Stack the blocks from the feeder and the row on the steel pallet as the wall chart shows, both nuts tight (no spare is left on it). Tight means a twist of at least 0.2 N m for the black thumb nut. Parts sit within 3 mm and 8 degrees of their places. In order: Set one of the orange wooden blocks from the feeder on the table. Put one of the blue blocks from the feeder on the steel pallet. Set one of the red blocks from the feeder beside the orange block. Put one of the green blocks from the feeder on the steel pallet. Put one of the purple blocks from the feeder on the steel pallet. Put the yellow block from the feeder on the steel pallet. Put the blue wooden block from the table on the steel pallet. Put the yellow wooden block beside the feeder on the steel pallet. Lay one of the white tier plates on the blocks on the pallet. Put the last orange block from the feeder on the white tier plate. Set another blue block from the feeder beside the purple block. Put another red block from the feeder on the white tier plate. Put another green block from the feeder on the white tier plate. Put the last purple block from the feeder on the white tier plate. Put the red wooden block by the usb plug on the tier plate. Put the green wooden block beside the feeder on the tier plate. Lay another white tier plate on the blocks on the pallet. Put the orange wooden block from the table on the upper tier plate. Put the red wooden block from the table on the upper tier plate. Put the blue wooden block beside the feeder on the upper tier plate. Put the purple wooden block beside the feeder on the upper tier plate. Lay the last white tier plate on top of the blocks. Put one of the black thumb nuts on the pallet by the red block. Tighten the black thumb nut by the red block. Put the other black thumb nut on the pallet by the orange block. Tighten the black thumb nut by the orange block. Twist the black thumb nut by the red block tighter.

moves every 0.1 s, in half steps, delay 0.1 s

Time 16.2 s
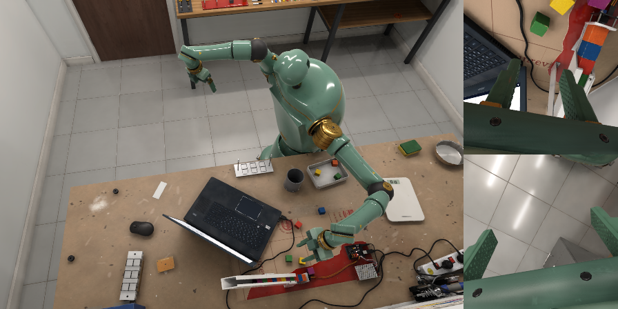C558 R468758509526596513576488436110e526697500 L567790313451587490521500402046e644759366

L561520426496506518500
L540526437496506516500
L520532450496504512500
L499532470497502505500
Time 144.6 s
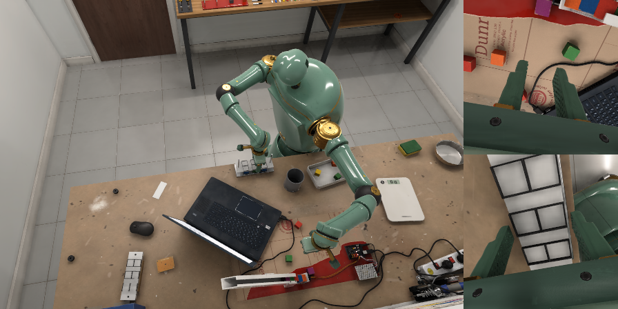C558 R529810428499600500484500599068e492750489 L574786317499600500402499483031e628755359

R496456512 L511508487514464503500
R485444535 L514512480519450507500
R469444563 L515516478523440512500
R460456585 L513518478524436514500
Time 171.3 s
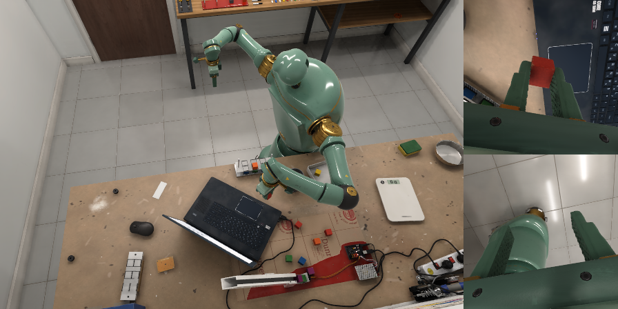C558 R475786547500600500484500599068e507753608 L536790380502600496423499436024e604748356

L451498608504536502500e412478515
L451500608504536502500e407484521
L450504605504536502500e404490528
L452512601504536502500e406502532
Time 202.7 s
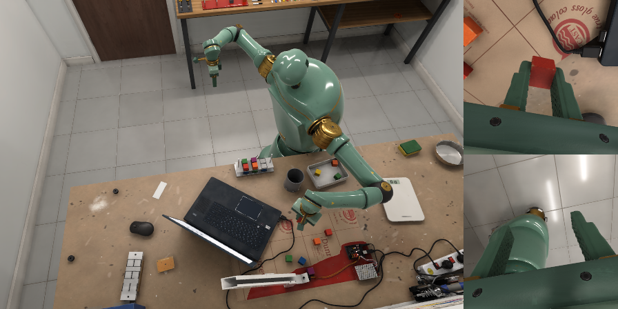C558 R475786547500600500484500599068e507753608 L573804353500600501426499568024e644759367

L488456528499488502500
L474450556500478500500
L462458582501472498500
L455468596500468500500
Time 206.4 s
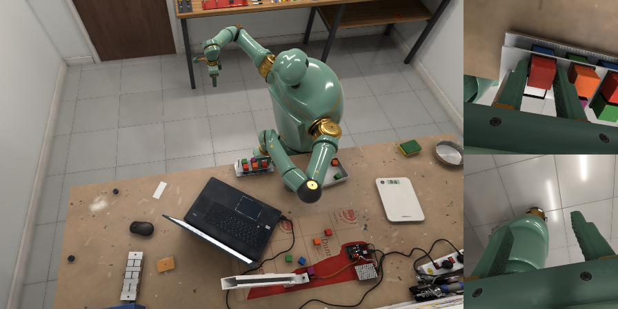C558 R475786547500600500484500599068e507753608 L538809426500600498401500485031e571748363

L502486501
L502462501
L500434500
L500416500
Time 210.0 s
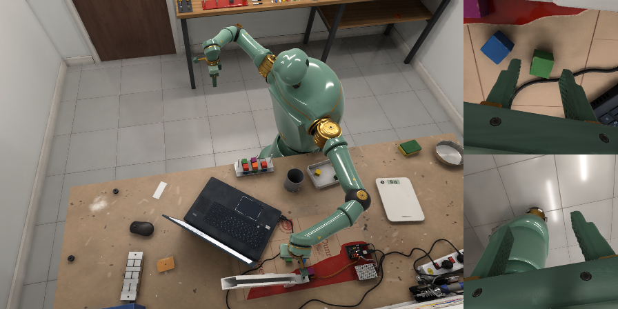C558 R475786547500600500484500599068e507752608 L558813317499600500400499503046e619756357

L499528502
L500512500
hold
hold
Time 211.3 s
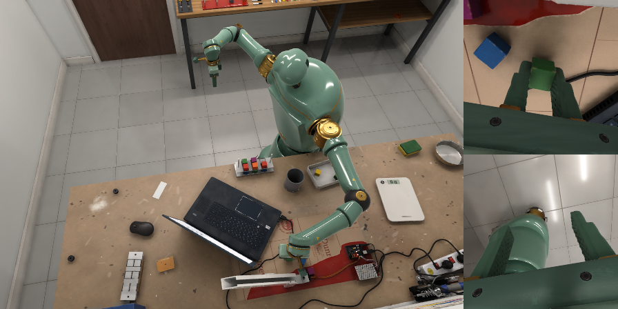C558 R475786547500600500484500599068e507752608 L558814317499600500400499504024e619757357

L500450500500500500500
L500460500
L502478501
hold
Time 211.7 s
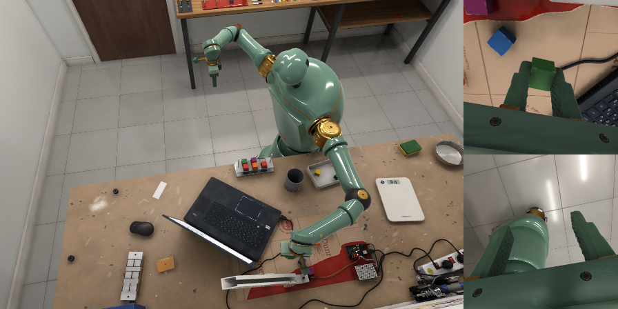C558 R475786547500600500484500599068e507752608 L558805317499600500400499504024e618755357

hold
hold
L497478514
L496458531500498500500
L490452560500496500500
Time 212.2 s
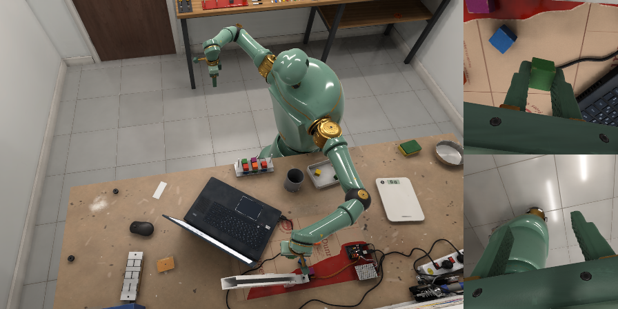C558 R475786547500600500484500599068e507752608 L558803318499600500400499504024e619755357

L486458587
L483470603503496499500
L482480609503494499500
L480488613503494499500
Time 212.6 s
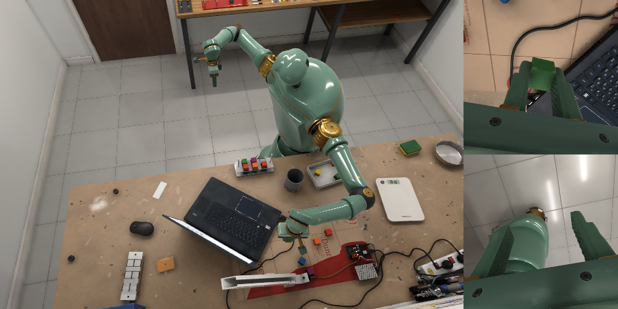C558 R475786547500600500484500599068e507752608 L555794334499600499400499501024e622754358

L479490615503496499500
L480492613504496500500
L479492615503494499500e479488494
L482492614503494499500e470480494
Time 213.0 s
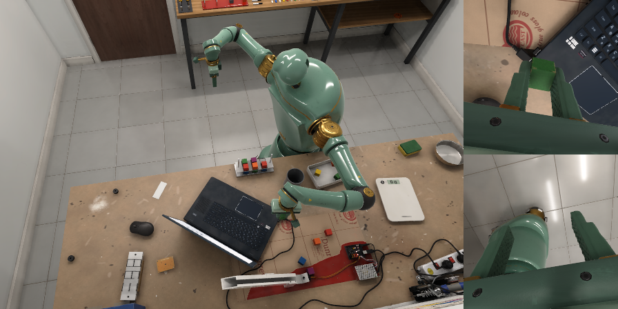C558 R475786547500600500484500599068e507752608 L550792357499600500400499498024e621753358

L482490614502494501500
L483492615
L484496613503496499500
L483494615503494499500
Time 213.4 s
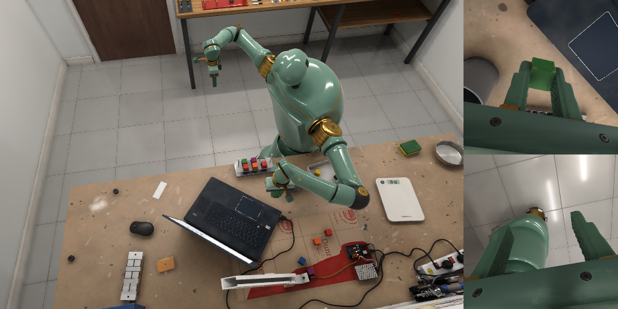C558 R475786547500600500484500599068e507753608 L546791381499600500400499493024e613749356

L483492616503494499500
L483492616503496499500
L482494614504496500500
L481500611504494502500
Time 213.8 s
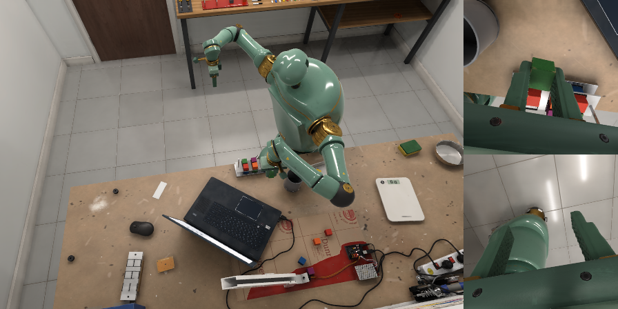C558 R475786547500600500484500599068e507753608 L542789405500600500401500490024e596742357

L483506607502494501500
L487520598502496501500
L490536580504496502500
L495554551
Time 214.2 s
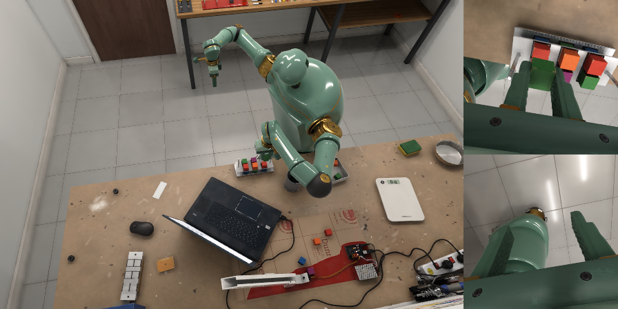C558 R475786547500600500484500599068e507753608 L539791427499600500401499486024e575736364

L498562521
L502558505
L503544504
L502524501500500500500
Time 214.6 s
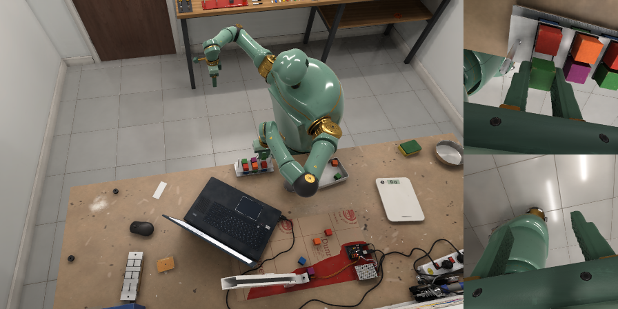C558 R475786547500600500484500599068e507753608 L538803433499600501401499485024e567743366

L502506501
hold
hold
L498502499
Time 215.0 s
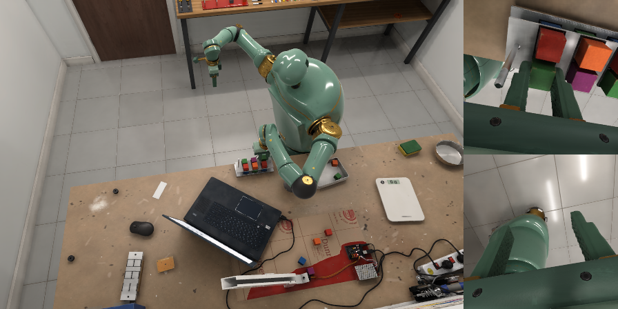C558 R475786547500600500484500599068e507753608 L538806433499600501401499485024e566745366

L497506496
L497506496
L498506499
L500508500
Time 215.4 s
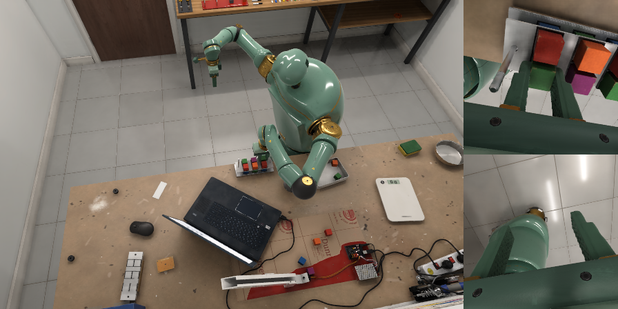C558 R475786547500600500484500599068e507753608 L537807433499600502401499485024e566746366

L502508501
hold
hold
hold
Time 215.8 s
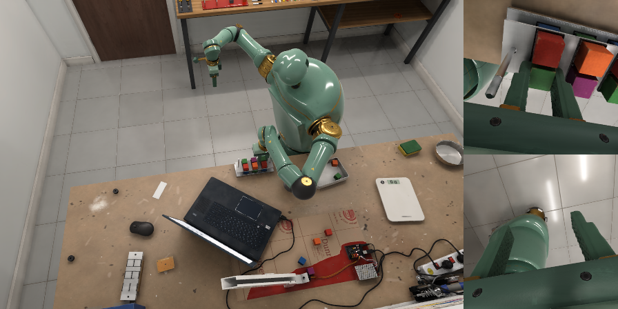C558 R475786547500600500484500599068e507753608 L537808433499600501401499485024e566747366

L500500500500500500514
L500500500500500500507
hold
L502498501
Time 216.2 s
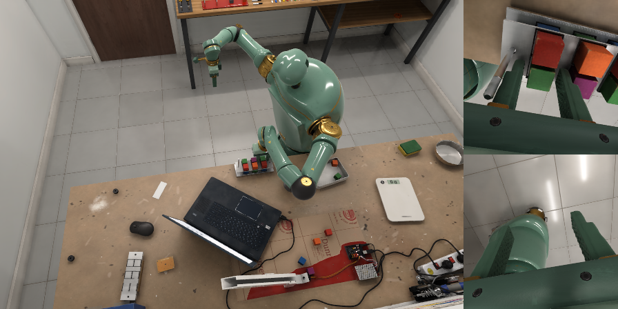C558 R475786547500600500484500599068e507753608 L537809433499600501401499485033e566747366

R499498502500502500500 L502494501
R490500506500514500500 L502474501
R478502514500528500500 L500452500
R463502524499546502500 L498428499
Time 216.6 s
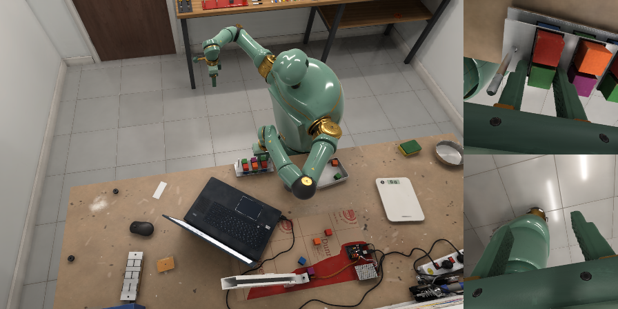C558 R474786548500600500487500599068e507753608 L537806433499600502401499485031e566745366

R454500529499558502500 L499416497
R448500532500564500500 L504422484
R445500535500566500500 L507438463
R448500537502568501500 L510458431
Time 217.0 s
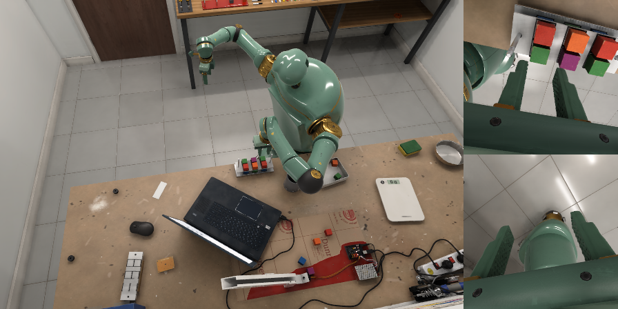C558 R465786553500600500527500596068e507753608 L537791432499600501401499485031e571734366

R452500539502568501500 L514476404498500499500
R453500541502568501500 L517490390
R452500543501568503500 L517498385
R455500545501568503500 L516504392
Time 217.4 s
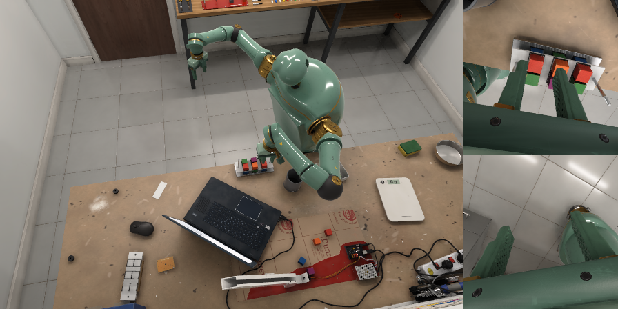C558 R454787562501600500570500572068e506753607 L540784414499600502401499485031e589736360

R459500547500566500500 L514506404496500498500
R462500550500566500500 L510508420
R465500552502566501500 L507508441
R471502555502568501500 L505504467
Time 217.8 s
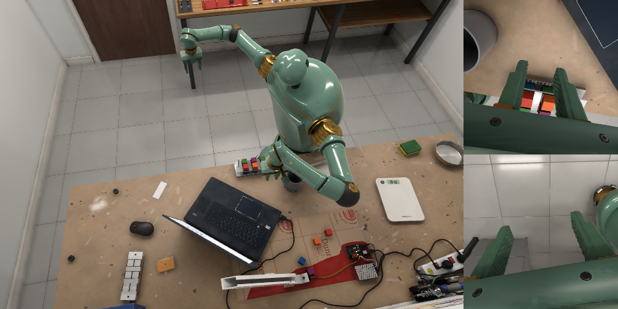C558 R445787571501600500596500529068e505753606 L543785393499600501401499485031e604743357

R472502557502568501500
R474504561501568503500 L501500498
R479504561502566501500
R482502563500568500500
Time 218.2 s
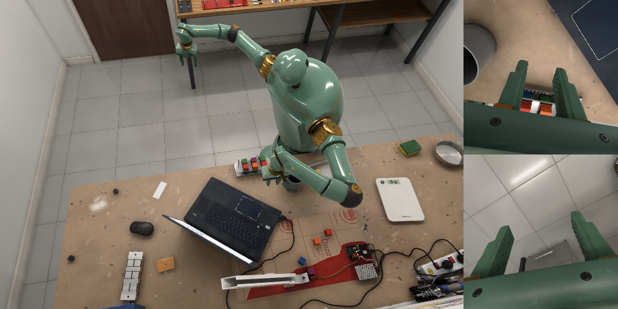C558 R439788583500600500598500480068e504753605 L543786389499600500401499485031e606745356

R484500564500568500500
R489502564502566501500
R493502564502566501500
R498500564502568501500
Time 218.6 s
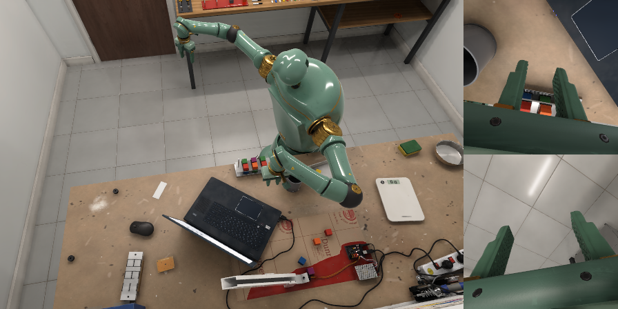C558 R435788596501600500576499435068e504753605 L543786389499600500401500485031e606745356

R500498563502566501500
R503500562502566501500
R506502561500566500500
R508502560500562500500
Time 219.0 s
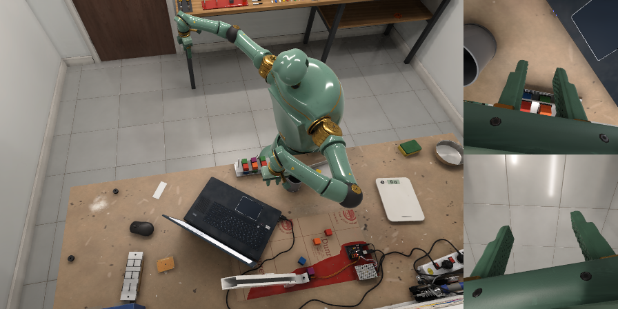C558 R435789609500600500536500407068e504753605 L543786389499600500401500485031e606745356

R508500555502556501500
R506500546502546501500
R504500533500534500500e497492501
R502498519500518500500e499494502
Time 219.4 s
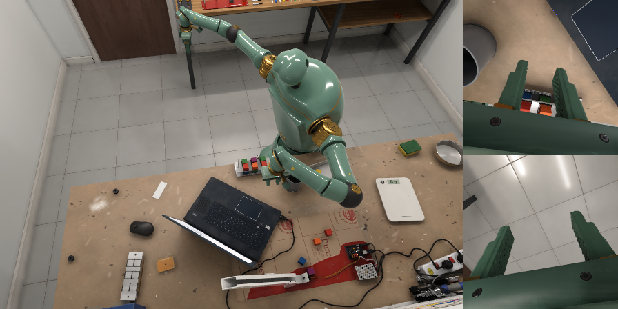C558 R436789621500600500495500400068e504753605 L543786389499600500401500485031e606745356

Re502496501
hold
hold
hold
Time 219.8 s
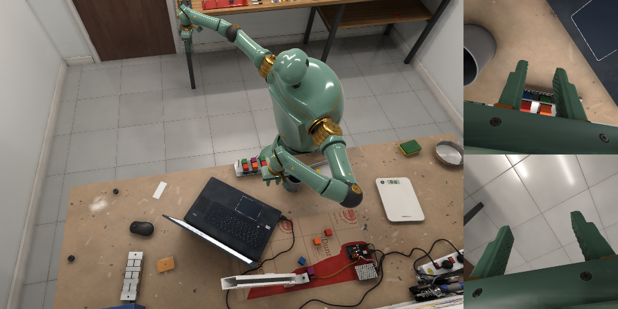C558 R436789623500600500486500401068e504752605 L543786389499600500401500485031e606744356

hold
R503500499
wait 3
B501500502
B503498508
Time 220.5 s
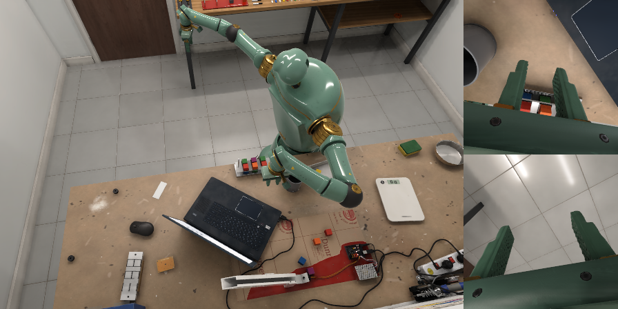C558 R436789623500600500487500401068e504752605 L543786389500600500401500485031e606744356

B507495517
B511493527
B515491536
B518489544
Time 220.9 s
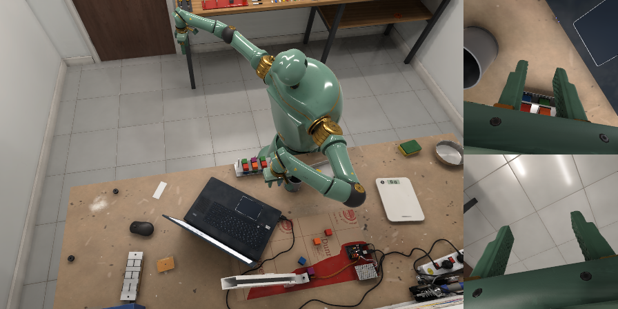C558 R428789615500600499491499400068e496752601 L545786387499600500402499480031e610744357

B520487550
B522486554
B525485559
B526485561
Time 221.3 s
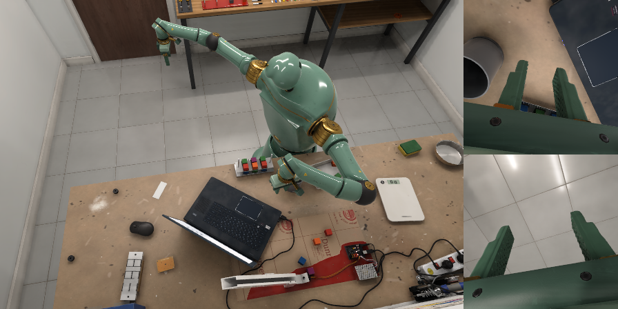C558 R404789589500600500506500400068e473752584 L553786380499600500406499467031e621744359

B526485563
B525485562
B524486559
B523487554
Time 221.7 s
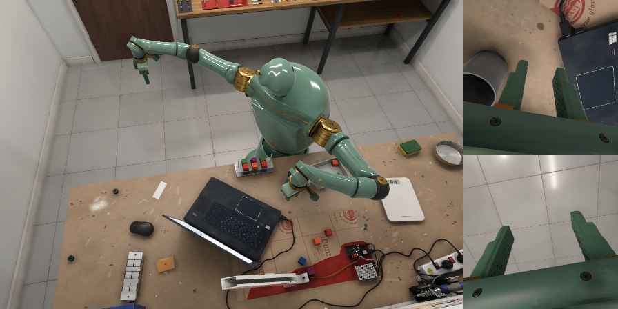C558 R379789551501600500524500403068e448752559 L563786372499600500413500450031e634744365

B520488548
B517489543
B514491534
B511493526
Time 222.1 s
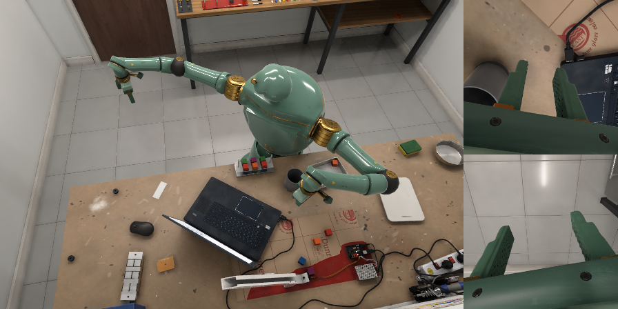C558 R364789518501600500538500407068e432752536 L573786368499600500422500438031e644744371

B507496516
B503498508
B503495512
B506487528
